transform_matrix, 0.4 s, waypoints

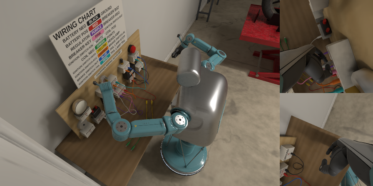R 392 -457 967, 44 80 -41, 9 -49 -87, 10, tips 17 29 107, 18 65 108, 7 43 74. L 614 172 1030, 40 -76 -52, 9 -53 85, 1, tips 18 -35 106, 19 -57 108, 7 -45 63. Base. Camera 15 678 1927, 35 -52 -78, -87 -49 -6
right matrix: 0.892 0.087 0.443 0.392 -0.348 -0.493 0.798 -0.457 0.287 -0.866 -0.410 0.967; gripper: 0.010; thumb: 0.017 0.029 0.107; index: 0.018 0.065 0.108; middle: 0.007 0.043 0.074
left matrix: 0.914 0.091 0.396 0.614 0.382 -0.526 -0.760 0.172 0.139 0.845 -0.516 1.030; gripper: 0.001; thumb: 0.018 -0.035 0.106; index: 0.019 -0.057 0.108; middle: 0.007 -0.045 0.063
base: 0.000 0.000 0.000

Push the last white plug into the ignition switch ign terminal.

right matrix: 0.893 0.086 0.443 0.392 -0.348 -0.493 0.798 -0.457 0.287 -0.866 -0.410 0.967; thumb: 0.018 0.029 0.106; index: 0.017 0.065 0.108
left matrix: 0.913 0.090 0.397 0.618 0.382 -0.526 -0.759 0.172 0.140 0.846 -0.515 1.030; gripper: 0.000; thumb: 0.020 -0.054 0.095; index: 0.022 -0.039 0.096; middle: 0.006 -0.045 0.063
